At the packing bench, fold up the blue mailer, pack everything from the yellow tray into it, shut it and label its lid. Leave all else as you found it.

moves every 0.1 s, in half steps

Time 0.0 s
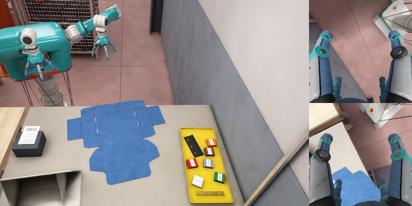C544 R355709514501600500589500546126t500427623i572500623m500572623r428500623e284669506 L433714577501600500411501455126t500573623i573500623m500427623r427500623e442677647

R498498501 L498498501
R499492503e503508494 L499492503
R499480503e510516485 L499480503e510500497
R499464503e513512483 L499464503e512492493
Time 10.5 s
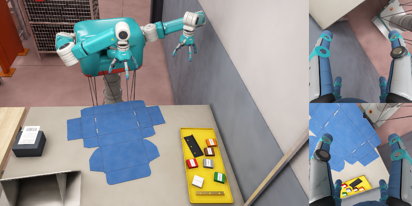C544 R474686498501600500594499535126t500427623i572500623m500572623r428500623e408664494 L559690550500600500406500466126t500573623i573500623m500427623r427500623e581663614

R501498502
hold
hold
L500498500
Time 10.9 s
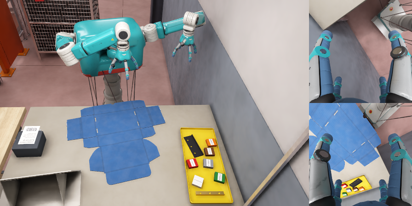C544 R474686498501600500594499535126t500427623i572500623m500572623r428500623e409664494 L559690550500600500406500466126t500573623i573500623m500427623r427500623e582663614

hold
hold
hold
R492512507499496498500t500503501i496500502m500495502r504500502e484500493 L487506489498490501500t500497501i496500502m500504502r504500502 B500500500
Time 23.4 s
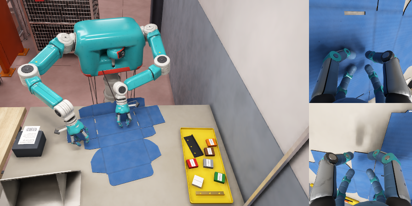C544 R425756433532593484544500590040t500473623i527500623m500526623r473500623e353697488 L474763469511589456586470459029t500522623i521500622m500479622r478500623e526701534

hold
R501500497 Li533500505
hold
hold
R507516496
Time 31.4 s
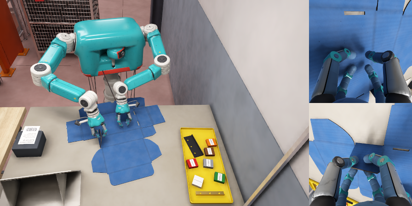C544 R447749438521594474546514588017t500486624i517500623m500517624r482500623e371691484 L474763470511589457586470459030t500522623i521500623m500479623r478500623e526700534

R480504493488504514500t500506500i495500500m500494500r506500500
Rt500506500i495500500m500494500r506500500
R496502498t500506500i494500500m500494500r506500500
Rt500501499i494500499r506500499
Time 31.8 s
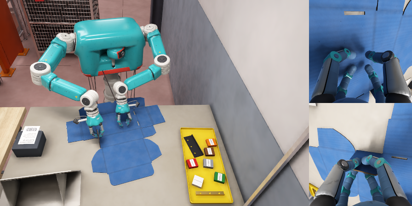C544 R444750438515594469546521586006t500492625i511500624m500511624r488500624e371690484 L474763470511589457586470459030t500522623i521500623m500479623r478500623e526700534

Ri494500500m500499499r501500499
R501502497501500502500i494500500
Rt500510496i491500495m500488494r511500494
R501500497500500500500t500520488i477500482m500473482r527500482
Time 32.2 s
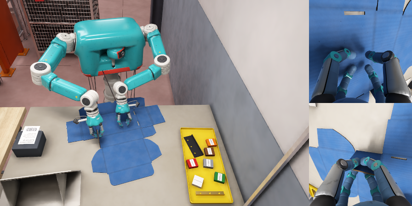C544 R444750438514594469546522586005t500492624i508500624m500510624r489500624e371690484 L474763470511589457586470459030t500522623i521500623m500479623r478500623e526700534

R500500500t500528479i467500468m500463468r537500469
R495494515496500498500t500523484i472500476m500469476r530500477e485484502
R489488532492500498500t500519488i476500482m500474482r525500483e470480504
R484488544491500496500t500516490i479500485m500478485r522500486 Lm500467504
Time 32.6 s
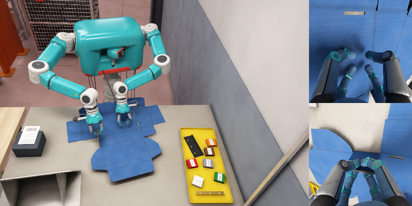C544 R443749441516592465546524585001t500494623i507500623m500508623r492500623e368687484 L474763470511590457586470459030t500522623i521500623m500479623r478500623e526700534

R484494547492500498500t500515491i482500487m500480487r519500488
R485500546492500498500t500514492i483500488m500481488r517500490
R486508548494500497500t500513493i484500489m500482489r516500491
R485518549494500497500t500512493i485500490m500483490r515500492
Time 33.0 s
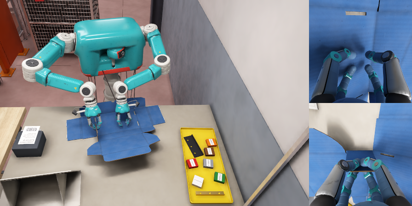C544 R440747449518589457548530583002t500493624i507500623m500508624r492500623e360686486 L474763470510590457586470459030t500522623i521500623m500478623r478500623e526700534

R484528544495500499500i486500490m500484490r514500492
R485536541495500499500i486500491m500485491r514500493
R486544539496500498500t500511494i487500491r513500493 Lm500468504
R487552533497500499500
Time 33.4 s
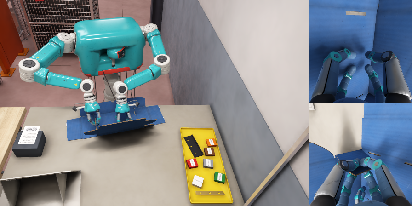C544 R437751458521584450549535580002t500493623i507500622m500508624r492500623e356689487 L474763470511590457586470459030t500522623i521500623m500478623r478500623e526700534

R490554522496500500500 Lm500469504
R493540509i487499492r512499494
Ri488500493r514500493 Li527500506m500469505
R500518493
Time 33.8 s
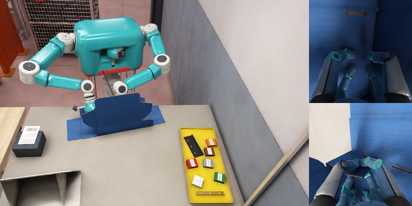C544 R436756463522582447549537579002t500493623i507500622m500508624r492500622e355692487 L474763470511589457586470459030t500522623i521500623m500478623r478500623e526700534

Lm500470505
Li527500505
Rt500513493i485500491m500482489r516500491
R499520491t500521486i475500481m500472479r526500481
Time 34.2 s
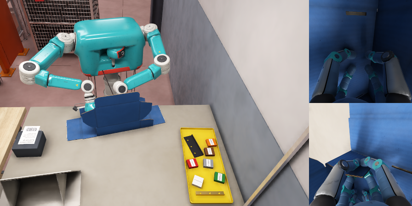C544 R436756463521582448549537579002t500493623i507500622m500508624r492500623e355692487 L474763470511589457586470459030t500522623i521500623m500478623r478500623e526700534

R499524491t500527479i467500470m500464467r534500469
R501526490 Li528500505
R500524488t500527479
R499524487
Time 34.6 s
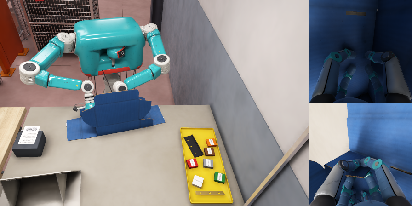C544 R436757463522582447549537579000t500494623i507500622m500508623r493500622e355693487 L474763470511589456586470459030t500522623i521500623m500478623r478500623e526700534

R499528487
hold
R499530487
Li529500504m500471504
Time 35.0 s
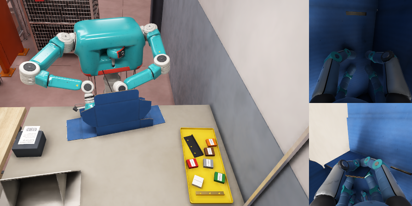C544 R436757463522582447549538579000t500494623i507500622m500508623r493500622e355693487 L474763470511589456586470459030t500522623i521500623m500478623r478500623e526700534

hold
hold
R500530488 Lm500471505
R499530494
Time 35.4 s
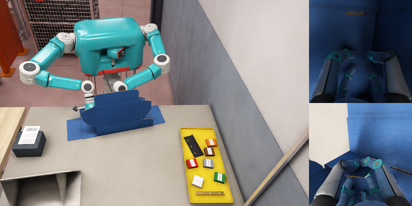C544 R436757463522582447549538578000t500494623i507500622m500508623r493500622e355694487 L474763470511589456586470459030t500522623i521500623m500478623r478500623e526700534

R498530497 Li530500505
hold
hold
hold
R498532497 L503530501t500503500i533500503m500468504r497500500
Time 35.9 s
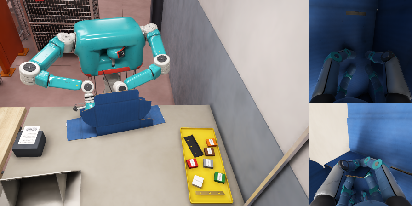C544 R436757463522582446549538578000t500494623i507500622m500508623r493500622e355694487 L474763470511589456586470459030t500522623i521500623m500478623r478500623e526700534

L501524502504500500500t500504500i536500503m500466503r495500500
L500518504t500505500i538500502m500464502r495500500
L499516505506500499500i536500501m500465501r496500500
L498514508507500500500t500504500i536500499m500465499r495500500
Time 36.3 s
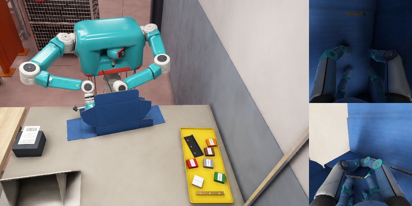C544 R436757463522582446549538578000t500494623i507500622m500508623r493500622e355694487 L474761470511590458586470459048t500527623i534500624m500466624r473500623e526700533

R498530497 L498510508t500504500i533500498r495500500
L497508506504500500500t500505500i529500497m500472498r495500500
L497506506504498500500t500506500i525500497m500477497r494500500
L498504504t500505500i517500497m500484497r495500500
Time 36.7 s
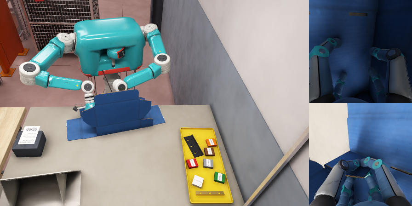C544 R436757463522582447549538578000t500494623i507500622m500508623r493500622e355694487 L473760472511591461587472459075t500533623i556500623m500444624r467500623e526699533

L498500504503500501500t500504500m500487497
L498494504503500501500t500494498i485500500m500515500r510500497
L498488501503500501500i473500500m500526500r513500496
L501484502t500488496i466500498m500534498r518500493
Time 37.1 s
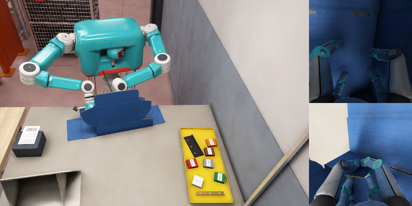C544 R436757463522582447549538578000t500494623i507500622m500508623r493500622e355694487 L473758473510592462587473458059t500529621i543500623m500456623r475500620e526698533

L504484502t500512501i494500500m500506500r485500502
L506488503
L512490505r480500504
L526488513497500502500
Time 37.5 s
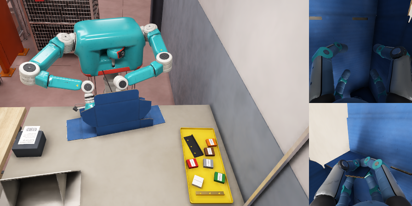C544 R436757463522582447549538578000t500494623i507500622m500508623r493500622e355694487 L475755475510592462587473458069t500541623i541500623m500459623r460500623e528696534

L544488523490500503500
L570486535485500502500t500501501
L587482544482500501500
L596484545479502501500
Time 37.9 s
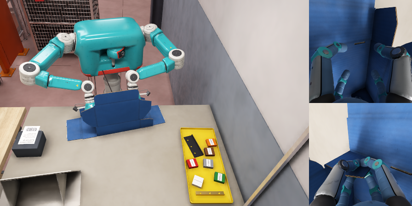C544 R436757463522582447549538578000t500494623i507500622m500508623r493500622e355694487 L491751483508586450587470462072t500543623i542500623m500458623r458500623e547694541

L598492540481502500500e598490568
L600502532482500497500e586492570
L604510522482498492500
L600514504484498493500
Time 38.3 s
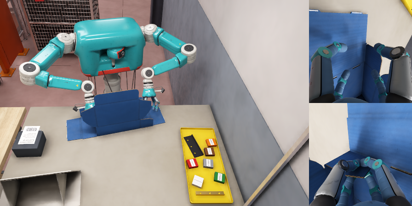C544 R436757463522582447549538578000t500494623i507500622m500508623r493500622e355694487 L513752490511578438586461467072t500543623i542500623m500458623r458500623e566693557

L589518482487498494500
L564522451492498495500e511506514
L533522430
L489514439
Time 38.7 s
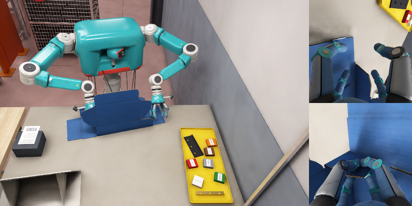C544 R436757463522582447549538578000t500494623i507500622m500508623r493500622e355694487 L524756480514574435585458470072t500543624i542500623m500458623r458500623e570695561

L460508463
L458502488501502502500
L468502509503502505500
L470504532508504514500
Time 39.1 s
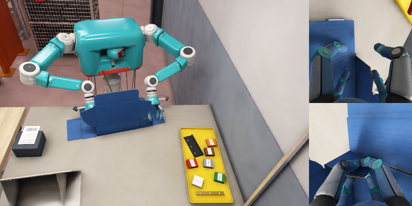C544 R436757463522582447549538578000t500494623i507500622m500508623r493500622e355694487 L516757479510576436586461468072t500543624i542500623m500458623r458500623e565698556

L465506544515506521500e517496518
L461506540521508527500e512492512
L454504527523510528500e505494504
L445504516522510526500e492496491
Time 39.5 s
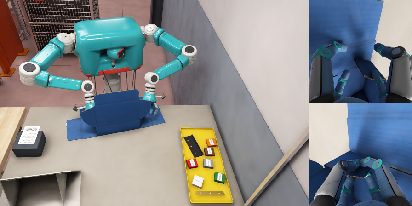C544 R436757463522582447549538578000t500494623i507500622m500508623r493500622e355694487 L506758488491585448590484458072t500543624i542500623m500458623r456500623e567697558

L438506504523508523500
L434502486520506518500
L433500470515506510500r501500500
L444500452509504504500
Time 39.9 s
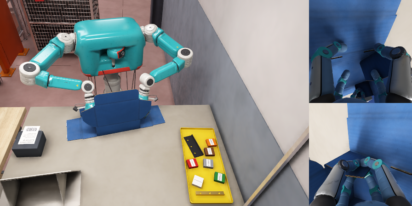C544 R436757463522582447549538578000t500494623i507500622m500508623r493500622e355694487 L492758485479589459589500454072t500543624i542500623m500458623r458500623e560698551

L463498445
L483500464r499500500
L498500489499500498500
L517500518499500494500
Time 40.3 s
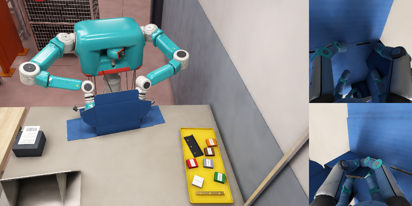C544 R436757463522582447549538578000t500494623i507500622m500508623r493500622e355694487 L489758480480589460589499454072t500543624i542500623m500458623r458500623e554698546

L529500541499498487500r498500500
L526500559500496484500
L510498564502496485500e516478511
L483496550506496483500
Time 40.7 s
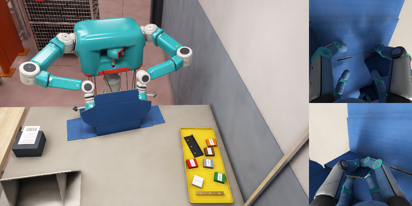C544 R436757463522582447549538578000t500494623i507500622m500508623r493500622e355694487 L493757493491591459589489456072t500543624i542500623m500458623r457500623e559695550

L463494524508496479500r501500500
L468496482506496483500r501500500
L492498451503498489500
L527498470502498492500
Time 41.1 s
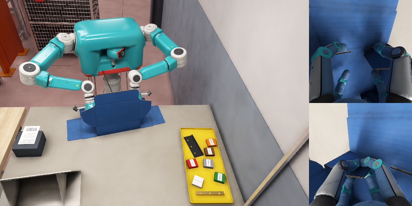C544 R436757463522582447549538578000t500494623i507500622m500508623r493500622e355694487 L489757489502593462588481457072t500543624i542500623m500458623r458500623e550693543

L550494505502498492500
L531478528505498492500
L498462536507498491500
L494454536507498491500
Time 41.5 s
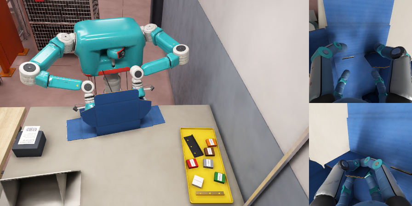C544 R436757463522582447549538578000t500494623i507500622m500508623r493500622e355694487 L493751496509593465588476458072t500543624i542500623m500458623r457500623e553688545

L504458530506500494500r501500500
L506474515e507474508
hold
hold
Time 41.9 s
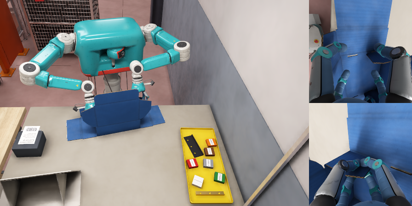C544 R436757463522582447549538578000t500494623i507500622m500508623r493500622e355694487 L494746499510594467587475458072t500543624i542500623m500458623r458500623e554683546

hold
L501500497
hold
L518494499
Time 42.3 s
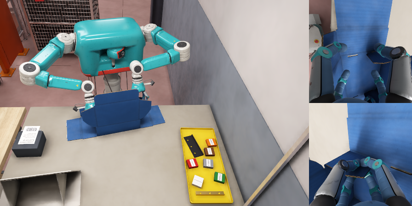C544 R436757463522582447549538578000t500494623i507500622m500508623r493500622e355694487 L495746500510594467587475457072t500543624i542500623m500458623r458500623e554683546

L547486500
L575480505
L593478512
L588494527
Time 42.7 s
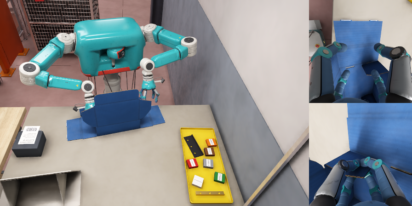C544 R436757463522582447549538578000t500494623i507500622m500508623r493500622e355694487 L512742502511594467587475458072t500543624i542500623m500458623r458500623e565681556

L560528550
L527556561
L493570551e511532507
L466566529
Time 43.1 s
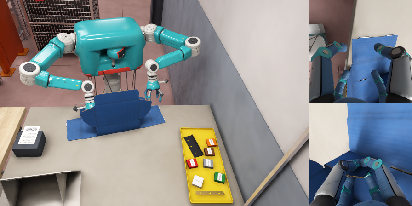C544 R436757463522582447549538578000t500494623i507500622m500508623r493500622e355694487 L515754514510594467587475457072t500543624i542500623m500458623r458500623e572685564

L446548504
L458526476
L489504451
L509488437497500499500
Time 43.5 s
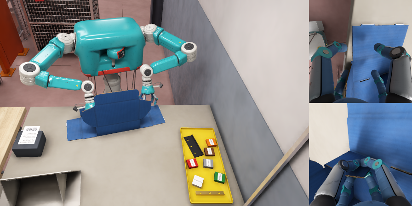C544 R436757463522582447549538578000t500494623i507500622m500508623r493500622e355694487 L509758508511594467587475458072t500543624i542500623m500457623r458500623e567691557

L508480430495500499500
L497476432492500498500
L483472436489500497500e472488472
L466470443492500498500e460484463
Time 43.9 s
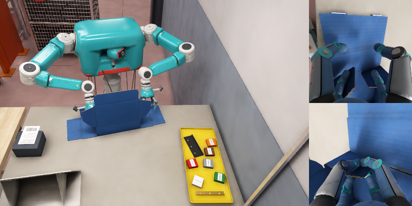C544 R436757463522582447549538578000t500494623i507500622m500508623r493500622e355694487 L507753495512591461586471459073t500543624i542500623m500457623r458500623e562689552

L450472455500500500500m500501500
L443480466509500504500
L443486478517500506500
L454496490517500506500
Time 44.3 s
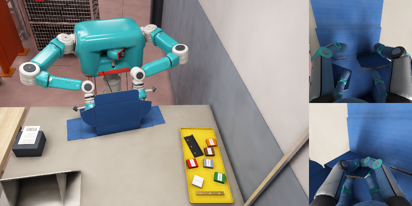C544 R436757463522582447549538578000t500494623i507500622m500508623r493500622e354694487 L495749489510594469587477457071t500543624i542500623m500458623r458500623e552687544

L478498494
L496496493508500505500
L503486489513500511500
L515468494506502515500
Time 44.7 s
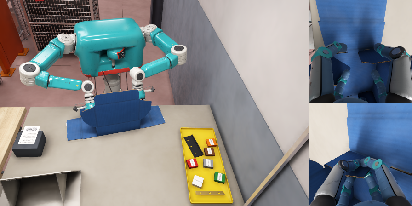C544 R436757463522582447549538578000t500494623i507500622m500508623r493500622e355694487 L494747488504597476588485455071t500543624i542500623m500458623r458500623e549687543

L534448506489502513500
L540450513483502510500t500497499i496500500m500504499r504500499
L536470509489500509500t500492499i489500499m500511499r511500499
L529490502497500506500t500484496i478500495m500522495r522500495
